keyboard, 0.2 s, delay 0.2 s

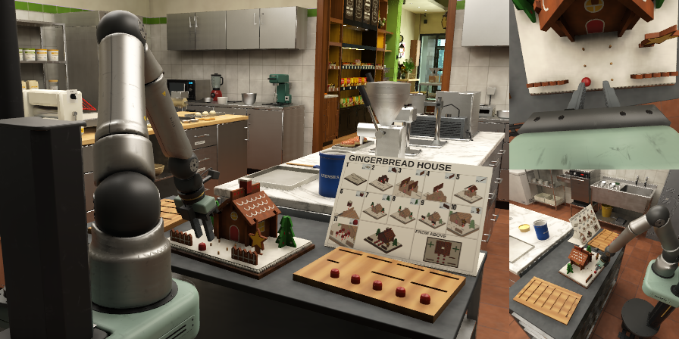R -133 449 1292, 20 94 28, 81 1 -59, 33. Base. Camera 525, 0 20 98, 100 -1 0

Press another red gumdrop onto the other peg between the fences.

> d41 r5 s22 z3
